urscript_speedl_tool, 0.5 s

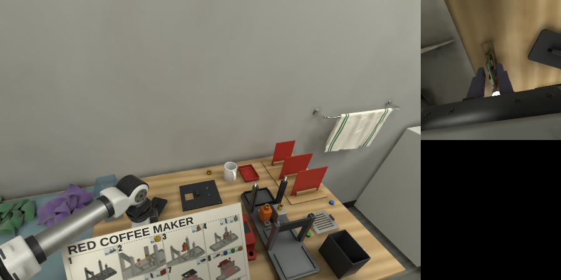R -207 613 332, 0 100 0, -23 0 97, 22. Base. Camera 682, 0 57 82, 100 0 0

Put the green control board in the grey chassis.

speedl(in_tool([0.000, 0.000, -0.016, 0.00, 0.00, 0.00]), a=5)
rq_move(254)
set_base([0.000, 0.000, 0.000])
